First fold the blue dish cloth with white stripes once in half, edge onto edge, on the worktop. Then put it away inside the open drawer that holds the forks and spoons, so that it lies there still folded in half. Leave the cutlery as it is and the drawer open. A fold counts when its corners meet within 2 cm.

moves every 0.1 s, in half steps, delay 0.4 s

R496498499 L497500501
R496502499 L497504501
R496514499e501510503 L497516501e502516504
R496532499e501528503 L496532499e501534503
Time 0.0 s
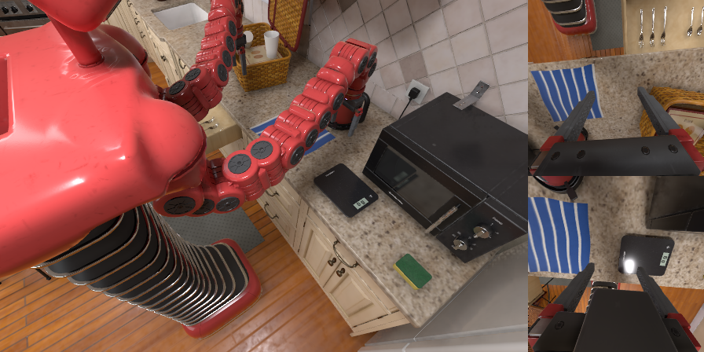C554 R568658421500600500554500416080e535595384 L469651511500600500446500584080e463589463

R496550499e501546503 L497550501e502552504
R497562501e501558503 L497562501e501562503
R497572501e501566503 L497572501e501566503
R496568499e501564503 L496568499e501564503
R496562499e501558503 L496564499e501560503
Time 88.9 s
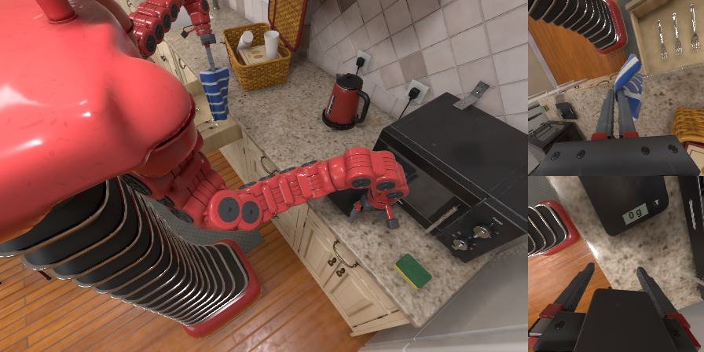C554 R580689341503600505600497501080e530629342 L439652512513591460472542586006e410581496

R469510387496514502500 L443500511501510503500
R466510387496514502500 L441502509500510500500
R468506384496516502500 L441504509500510500500
R471504388496516502500 L442506508500508500500
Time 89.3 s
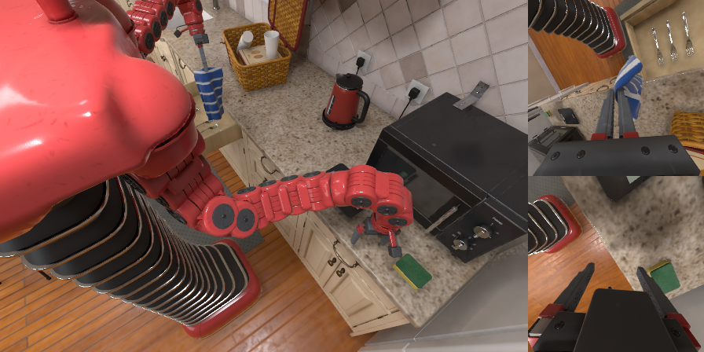C554 R577690322502600503600498492080e529629334 L430653514512591459476542587006e406580497

R480500418 L459504504
R488500456
hold
hold
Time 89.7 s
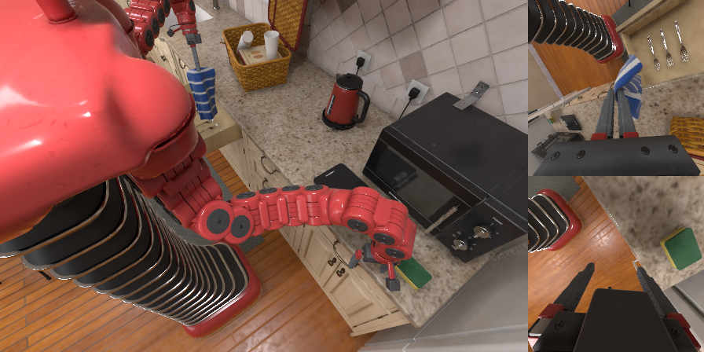C554 R573692305501600501599499485080e529631325 L422653515509591459480542589006e403579498

L496500502
L494500501500500500490
L496500499
hold
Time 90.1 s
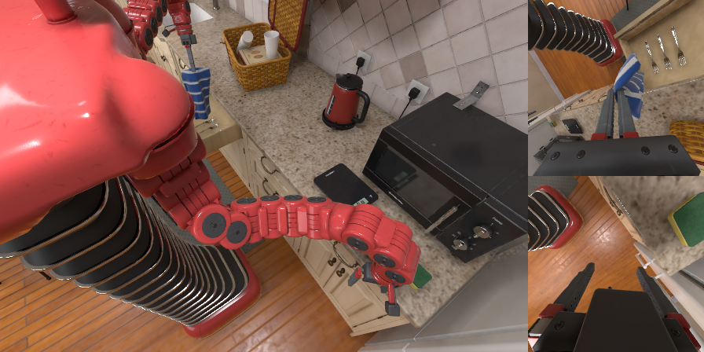C554 R570693292500600500598500479080e529631318 L416654516508591459483542589006e402579498

hold
hold
hold
hold
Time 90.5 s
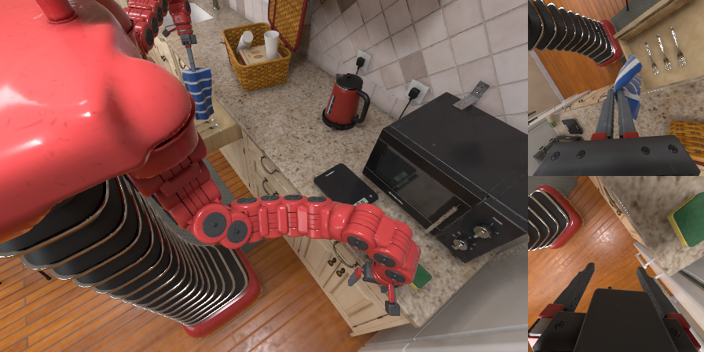C554 R570693292500600500598500479080e529632318 L416654516508591459483542589003e402579498

hold
hold
hold
hold
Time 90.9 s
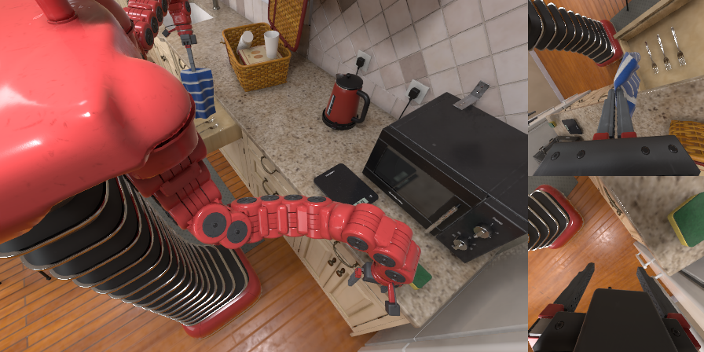C554 R570693292500600500598500479080e529632318 L416654516508591459483542589003e402579498

hold
hold
hold
hold
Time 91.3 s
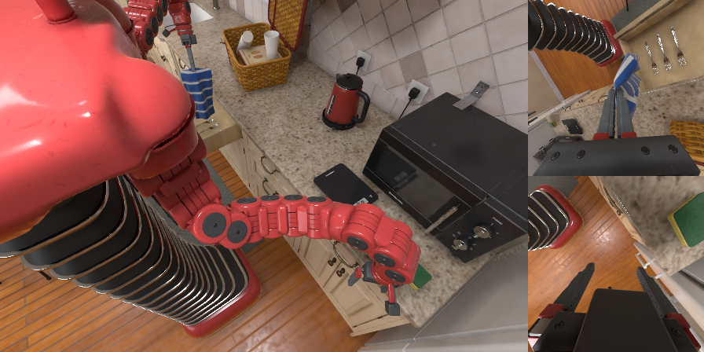C554 R570693292500600500598500479080e529632318 L416654516508591459483542589003e402579498

E502500
E517498
E546494
E580490
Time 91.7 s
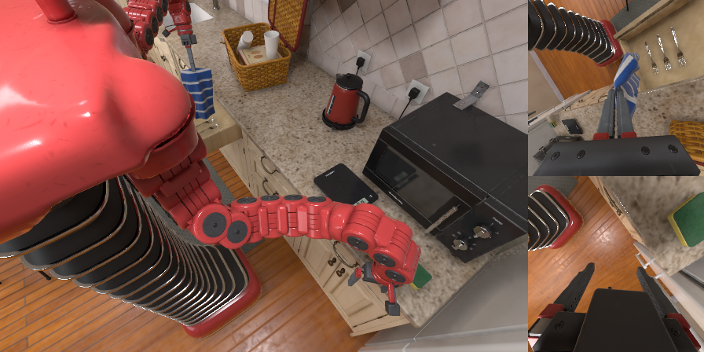C554 R570693292500600500598500479080e529632318 L416654516508591459483542589003e402579498

E610486
E627484
E630483
E617485
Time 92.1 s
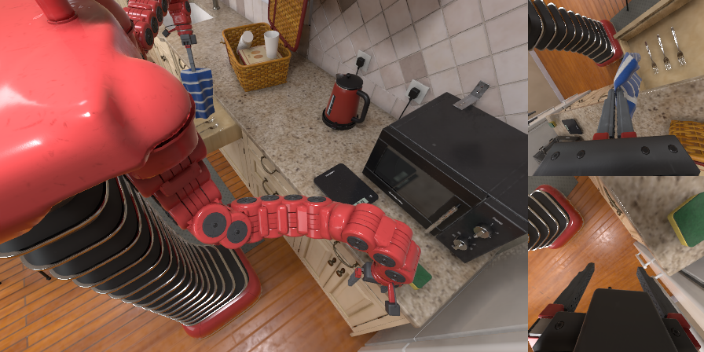C554 R570693292500600500598500479080e529632318 L416654516508591459483542589003e402579498

E589489
E554493
hold
hold
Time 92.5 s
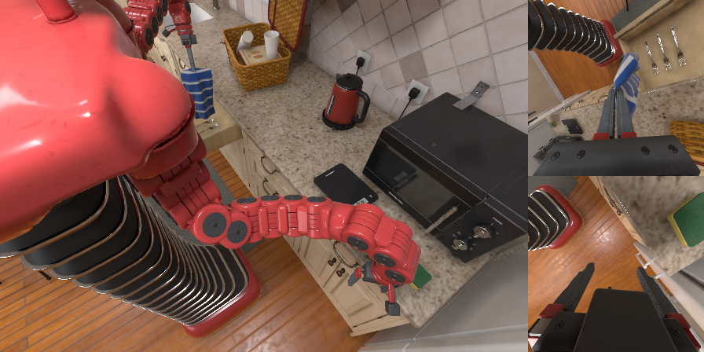C554 R570693292500600500598500479080e529632318 L416654516508591459483542589003e402579498

hold
hold
hold
hold
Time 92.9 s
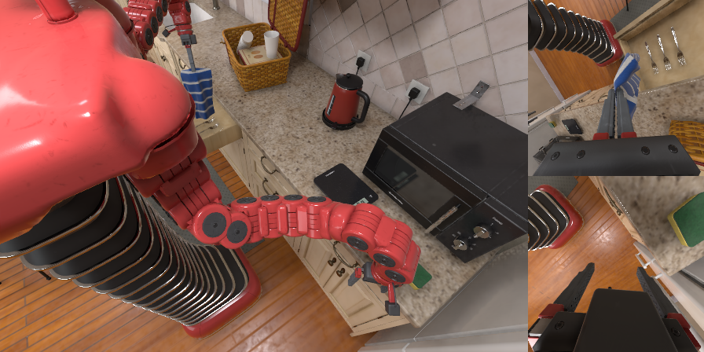C554 R570693292500600500598500479080e529632318 L416654516508591459483542589003e402579498

hold
hold
hold
R496506500e500502498 L496508500e504508502
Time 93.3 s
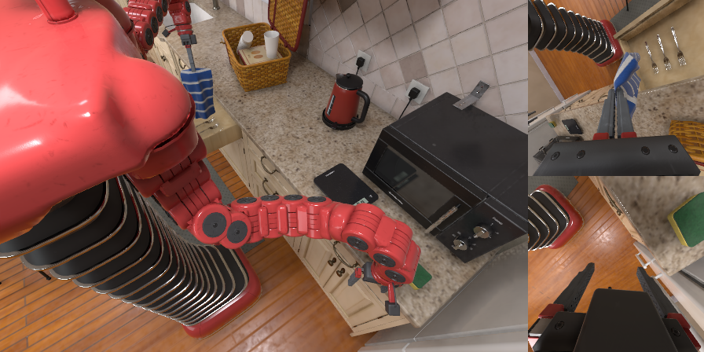C554 R570693292500600500598500479080e529632318 L416654516508591459483542589003e402579498

R496518500e500514498 L496522500e504522502
R496536500e500534498 L498538500e504540502
R496550500e502552498 L498552500e502556500
R496564502e500564498 L498564500e502566500
R498568502e500566498 L496570500e502570502
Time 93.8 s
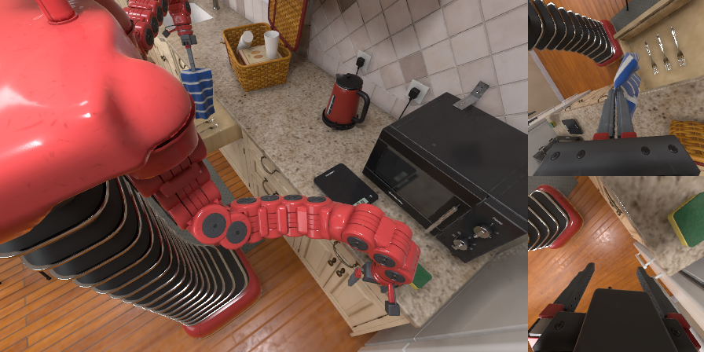C554 R570694292500600500598500479080e529632318 L416655516508591459483542589003e402579498

R498564502e500564498 L496568500e502566502
R496560500e502562498 L498562500e502564500
R496556500e502560500 L498558498e502560500
R496554500e502558500 L498556498e502560500
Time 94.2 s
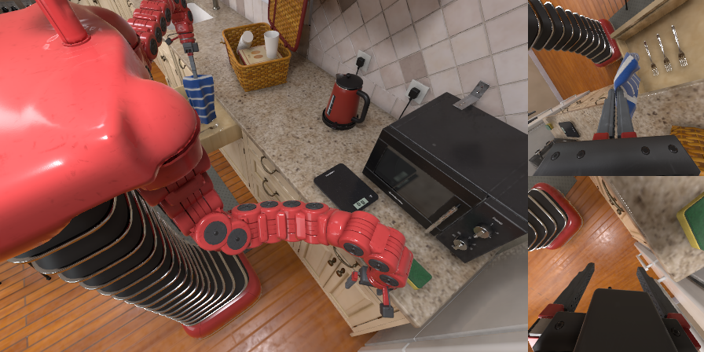C554 R570703292500600500598500479080e528639318 L416664516508591459483542589003e402587499

R498556500e502560500 L496558500e502562500
R498556500e502560498 L496558500e502562500
R498552500e502556500 L496552500e502558500
R496538500e502546500 L498540500e500548500
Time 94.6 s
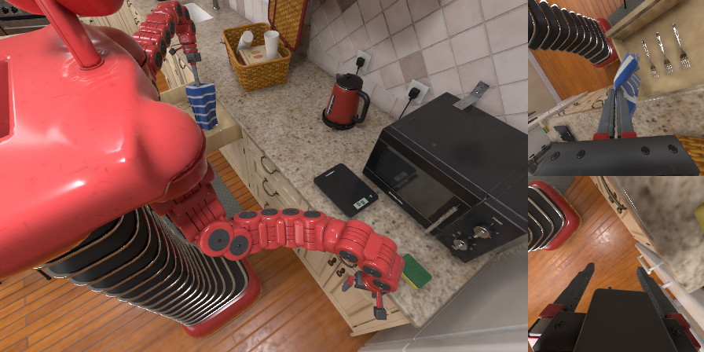C554 R570714292500600500598500479080e528650318 L416675516508591459483542589003e402597499

R496520500e502528502
hold
R498500500
hold
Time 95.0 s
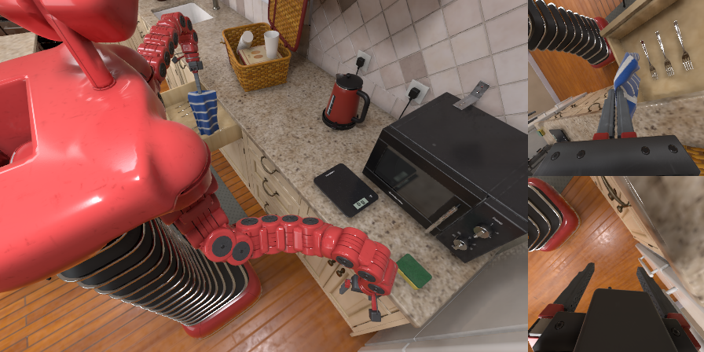C554 R570723292500600500598500479080e528660318 L416685516508591459483542589003e402607499

hold
hold
hold
L496506498
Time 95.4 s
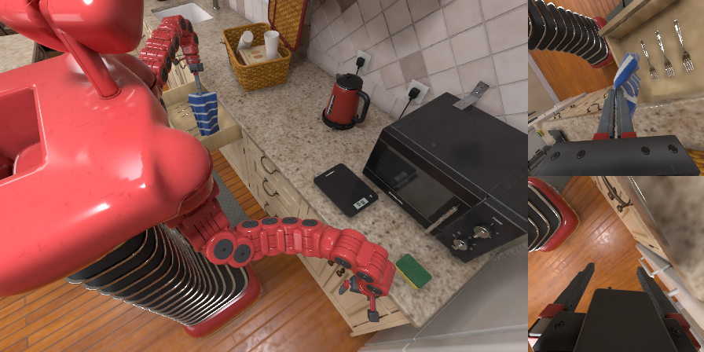C554 R570725292500600500598500479080e528663318 L416686516508591459483542589003e402611498

L498512498
L498518496
L499522494
L499526494
L499528494
L501528492
